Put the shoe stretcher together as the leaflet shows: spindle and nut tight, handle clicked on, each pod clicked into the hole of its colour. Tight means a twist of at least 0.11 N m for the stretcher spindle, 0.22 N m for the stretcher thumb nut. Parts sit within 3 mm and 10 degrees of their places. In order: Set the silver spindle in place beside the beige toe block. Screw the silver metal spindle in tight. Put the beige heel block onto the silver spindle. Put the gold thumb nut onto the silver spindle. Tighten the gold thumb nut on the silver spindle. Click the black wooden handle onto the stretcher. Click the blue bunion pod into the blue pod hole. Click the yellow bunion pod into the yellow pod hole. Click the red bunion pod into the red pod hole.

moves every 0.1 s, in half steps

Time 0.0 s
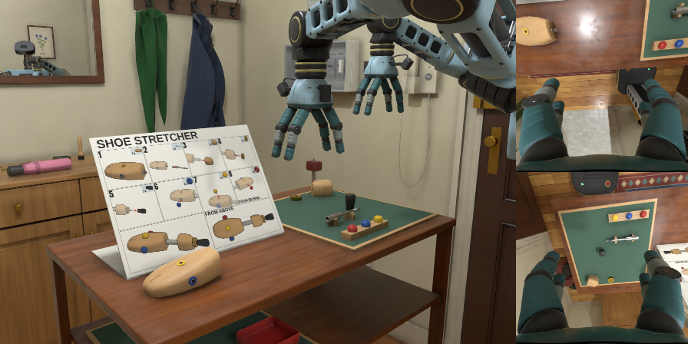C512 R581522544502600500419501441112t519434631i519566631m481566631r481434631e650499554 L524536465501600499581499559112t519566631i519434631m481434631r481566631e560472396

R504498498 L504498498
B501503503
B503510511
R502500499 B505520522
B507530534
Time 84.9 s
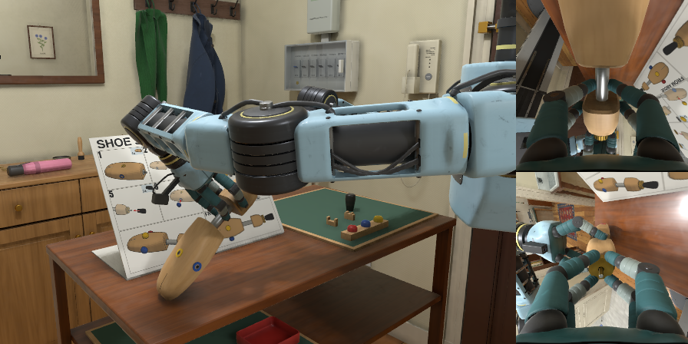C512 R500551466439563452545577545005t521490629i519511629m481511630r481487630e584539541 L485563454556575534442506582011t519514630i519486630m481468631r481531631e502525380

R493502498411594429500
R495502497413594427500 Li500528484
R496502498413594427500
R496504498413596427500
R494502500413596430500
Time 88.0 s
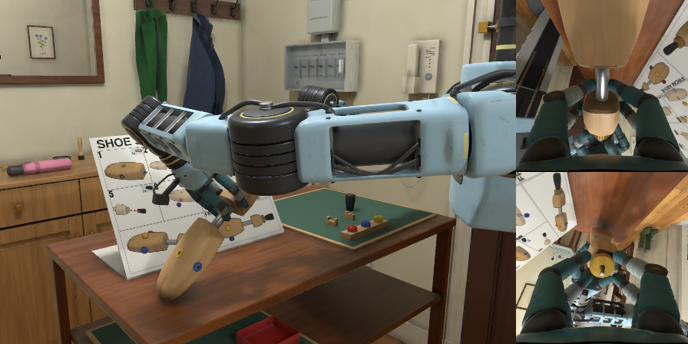C512 R501551466439564454576533444028t519478631i519523631m481522631r481478631e584545538 L486564454556575534442506581011t519514630i519486630m481468631r481531631e502525380

R496502498585408567500
R494502500583408568500
R497502500583408568500
R497502500583410568500
R497502500586410568500
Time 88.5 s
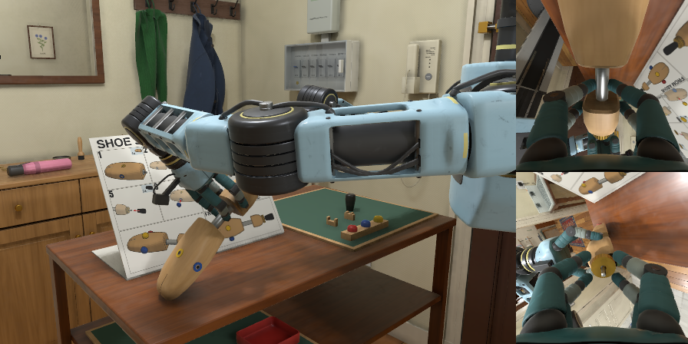C512 R500551466439563452563575519028t519478631i519522631m481522631r481478631e584540540 L486564454556575534442506581011t519514630i519486630m481468631r481531631e502525380

R497502500586410568500
R496502501586408568500
R496502501585408567500
R496502501585408567500
R497502500583408568500
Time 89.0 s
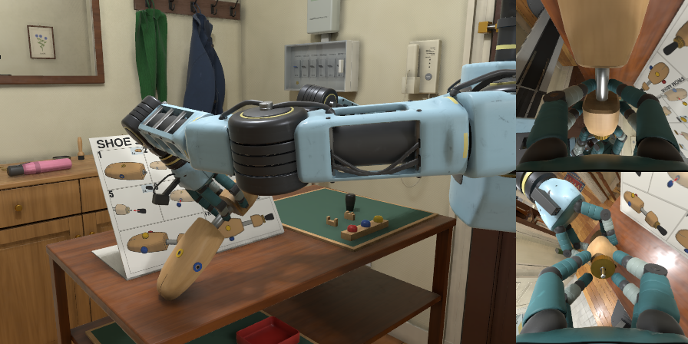C512 R500550466440564452494556582028t519478631i519522631m481522631r481478631e584536542 L486564454556575534442506581011t519514630i519486630m481468631r481531631e502525380

R497502500583408568500
R497502500585408570500e511472512
R496502498586408568500
R497504500586410568500
R497504500585410567500
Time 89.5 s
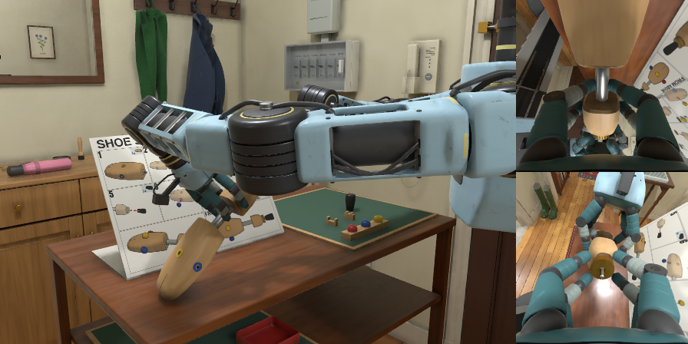C512 R500550465440564452429486569028t519478631i519522631m481522631r481478631e585531543 L486564454556576534442506581011t519514630i519486630m481468631r481531631e502525380

R496502501585408567500
R496502501585408567500
R494502500582412567500
R497502500567428553500
R497502500550446539500
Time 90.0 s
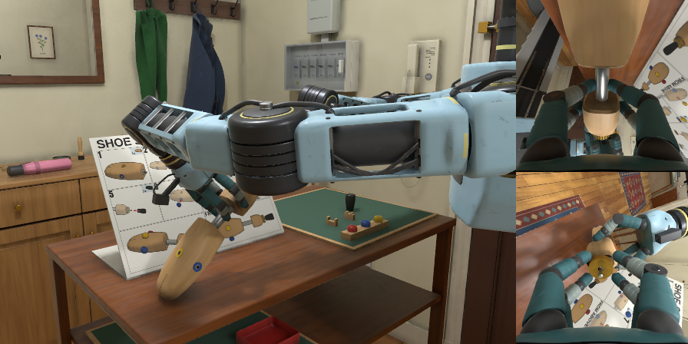C512 R500550465440565452431429490028t519478631i519522631m481522631r481478631e585528544 L486564454556576534442506581011t519514630i519486630m481468631r481531631e502525380

R497502500528470520500
R496502498514486509500
hold
Lt499483493i501528485m501532489r501467487
hold
R496504501
Rt500505500i500495500m500495500r500505500
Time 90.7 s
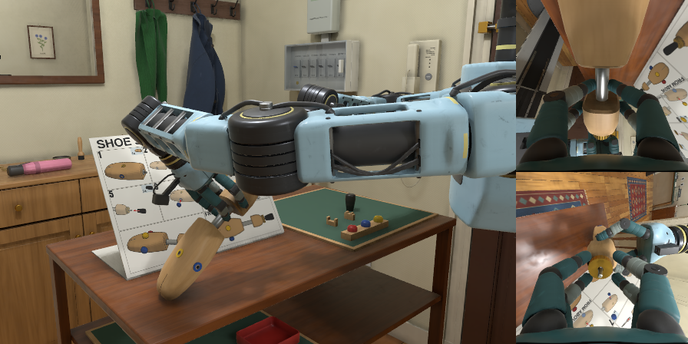C512 R500550465441565453437426477028t519478631i519522631m481522631r481478631e585527544 L486564454556576534442506581012t518514630i519486630m481468631r481531631e502525380

R496504501499502498500
R497502500495504497500t500505500i500495500m500495500r500505500
R497502500492508494500t500505500i500495500m500495500r500505500
R498502501485516489500t500506500i500495500m500495500r500503500
R498502501474528480500t500501500i500495500m500495500r500500499
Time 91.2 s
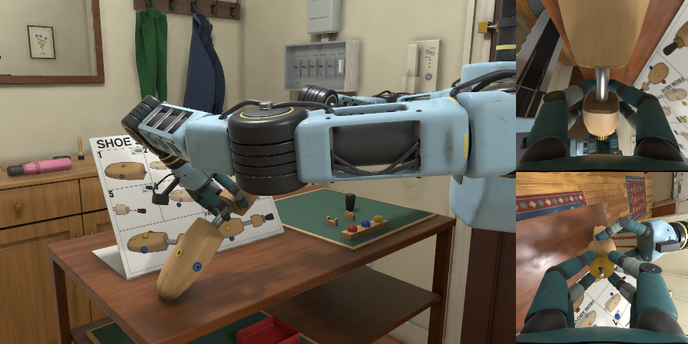C512 R500550465441565452434427482015t519485632i519516631m481516631r481483632e585527544 L485564454556576534442506581012t518514630i519486630m481468631r481531631e502525380

R496502501457544466500t500502499i500499499m500498499r500502499e510498505
R496502501440564452500t500507497i500491496m500491496r500510496
R496502498427578441500t500513495i500485493m500484493r500519493
R497502500421586436500t500516493i500480491m500479490r500522490
R497502500418588433500t500514494r500521491
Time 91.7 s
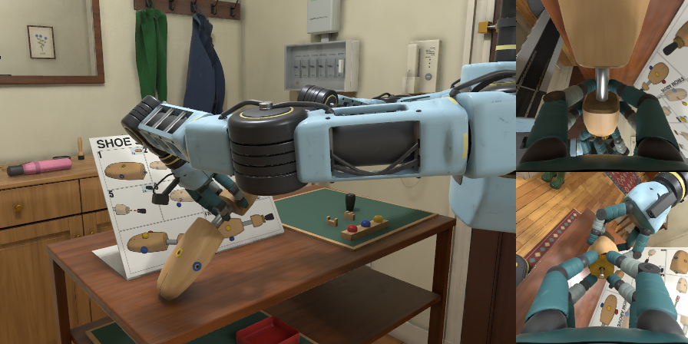C512 R500550465441564452420456540010t519487631i519513630m481514631r481486630e585529544 L485563454556576534442506581012t518514630i519486630m481468631r481531631e502525380

R497502500415588433500m500479490
R497502500415590433500
R497502500417590432500t499512495
R497502500418590433500
R497502500418588433500
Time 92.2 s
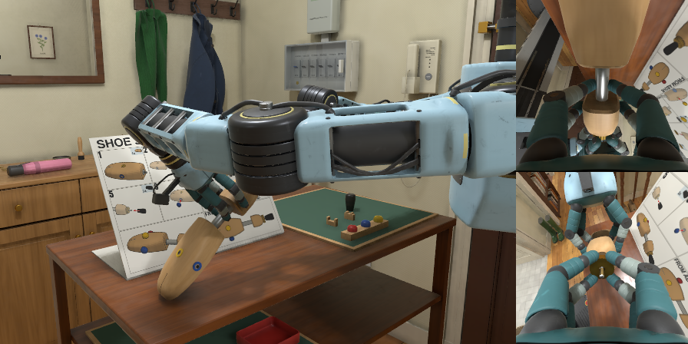C512 R500550466440564451459528587008t520489630i519513630m481514631r481486630e584534542 L486563454556576534442506581012t518514630i519486630m481468631r481531631e502525380

R497502500418590433500
R497502500415590433500e507512499
R497502500417590432500
R497502500415588433500
R497502500418588433500
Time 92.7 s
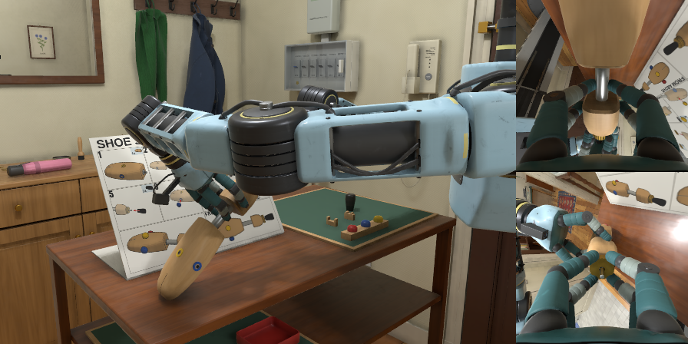C512 R500551466439563452527573562008t520489630i519513630m481514631r481486630e584538541 L486563454556576534442506582012t518514630i519486630m481468631r481531631e502525380

R497502500418590433500
R497502500417590432500
R497500500417590432500
R496502501417588432500
R496502501418588433500
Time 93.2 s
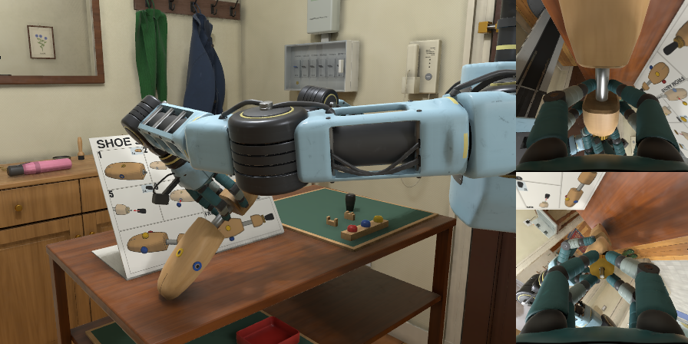C512 R500551466439564453578557475008t520489630i519513630m481514631r481486630e584543539 L486563454556575534442506581012t518514630i519486630m481468631r481531631e502525380

R496502501418590433500
R497502500417590432500
R496502498417590432500
R496502498417590432500
R494502500418590433500e504524489
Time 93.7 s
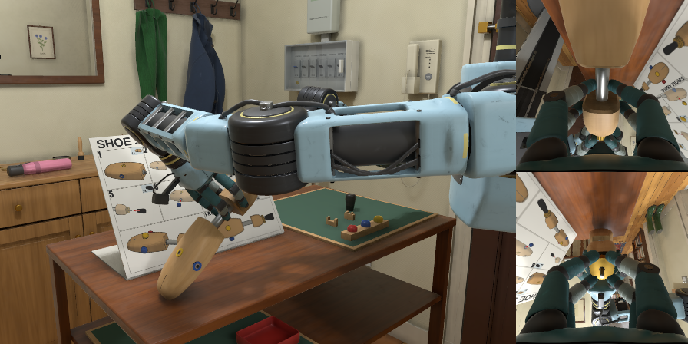C512 R501551465439565454558496419008t520489630i519513630m481514631r481486630e584549536 L486563454556576534442506581012t518514630i519486630m481468631r481531631e501525380

R496502501418588433500
R497502500423580439500 Lt501482492i500527486
R497502500438566450500
R496502498457546466500
hold
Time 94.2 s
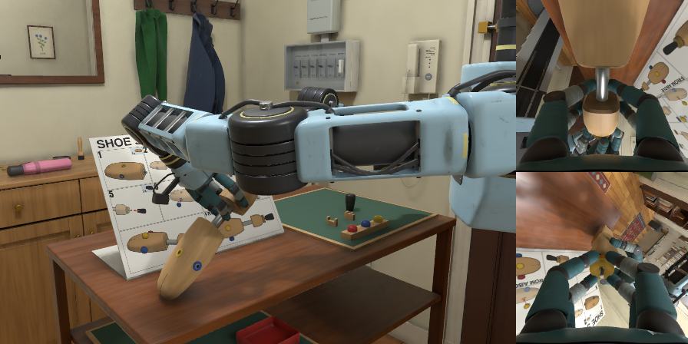C512 R501551465440565453495439421007t520489630i519512630m481514631r481486630e583554532 L486563454556576534442506581012t519514631i519486630m481468631r481531631e501525380

R494502500491510492500t499509496i500484493m500483493r500517493
R496502501497502497500t499507497i500488494m500486494r500514494
hold
hold
Ri500487495r500514495
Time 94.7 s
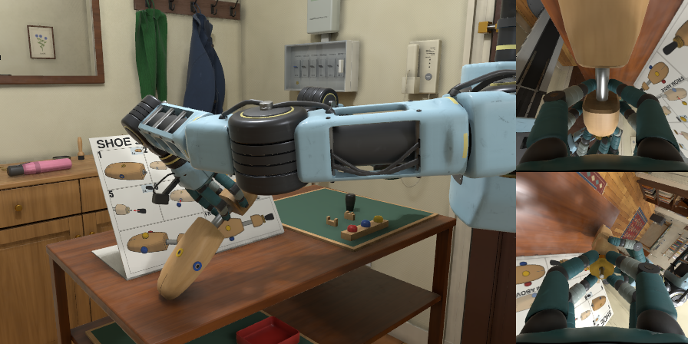C512 R501551465440565453486434426008t520488630i519513630m481514631r481486631e583554532 L485563454556576534442506581012t519514631i519486630m481468631r481531631e502525380

R496502498504496502500t499503498i500492497m500491496r500509496
R496502498515484511500t499496500i500502499m500501499r500499499
R496502498527470522500t499491501i500508501m500507501r500493501
R496502498547448539500t499491501i500509501m500508501r500493501
R496502498564430553500t499492501i500509501m500508501r500493501
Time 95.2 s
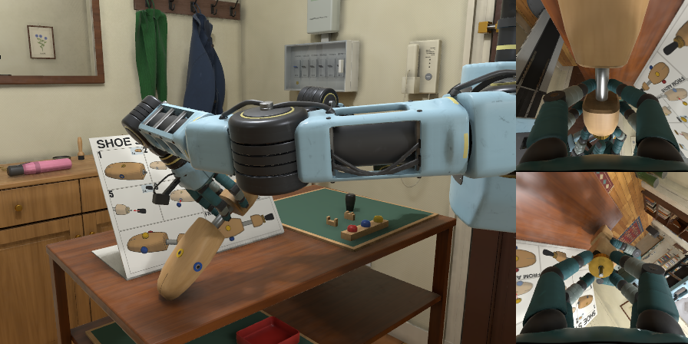C512 R501551465440565453504444417022t519480631i519519631m481519631r481481631e583553533 L486564454556576534442506581012t519514630i519486630m481468631r481531631e502525380

R497504500578416562500i500504500m500504500r500496500
R497502500583412565500t500499500r500499500
R497502500585410567500t500501500
R497502500585410567500i500499500
R496502501586408568500
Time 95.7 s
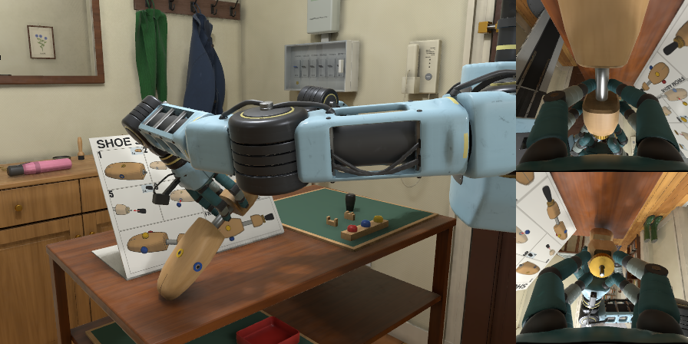C512 R501551465439564454566510426029t519478631i519523631m481523631r481478631e584547537 L486564454556576534442506581012t519514630i519486630m481468631r481531631e502525380

R496504501586408568500
R496504498586408568500
R496504498585408567500
R497502500585408567500
R497502500585408567500
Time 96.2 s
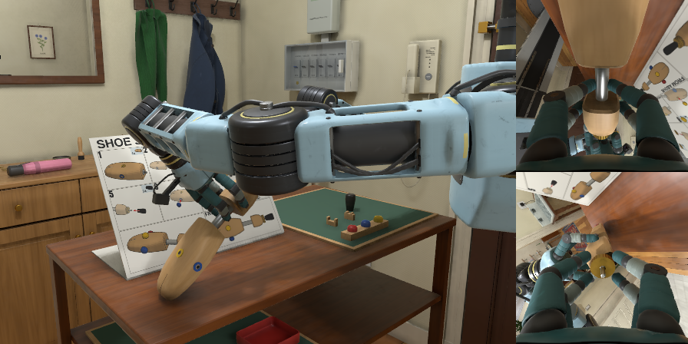C512 R500551466439564453568573510028t518478631i519522631m481523631r481478631e584541540 L486564454556576534442506581012t519514630i519486630m481468631r481531631e502525380

R496502501585408570500
R496502501585410570500
R496502501585410570500
R494502500585410567500e507466515
R496504501585408567500
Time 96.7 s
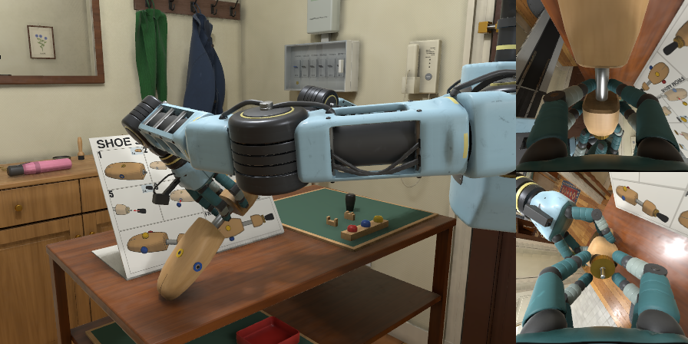C512 R499550466439563452502562579028t518478631i519522631m481523631r481478631e584537542 L486564454556576534442506581012t519514630i519486630m481468631r481531631e501525380

R496502501585408567500
R497502500586408568500
R497502500586408568500
R497504500586408568500
R497502500585408567500
